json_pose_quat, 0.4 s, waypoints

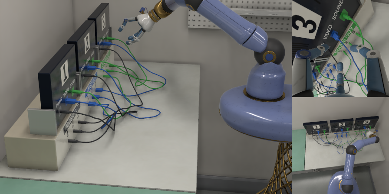R 653 -352 1013, 77 0 -63, -63 0 -77, 63, tips 0 -43 147, 33 19 147, -33 19 147. Base. Camera 338 1647 1645, 10 -90 -42, -99 -12 1
{"arm": {"position": [0.653, -0.352, 1.013], "rotation": [0.304, -0.639, 0.639, -0.301], "gripper": 0.063, "thumb": [0.000, -0.043, 0.147], "index": [0.033, 0.019, 0.147], "middle": [-0.033, 0.019, 0.147]}, "base": [0.000, 0.000, 0.000]}

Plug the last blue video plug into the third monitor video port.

{"arm": {"position": [0.570, -0.323, 1.013], "rotation": [0.303, -0.641, 0.640, -0.296], "gripper": 0.061, "thumb": [0.000, -0.038, 0.146], "middle": [-0.033, 0.019, 0.146]}}
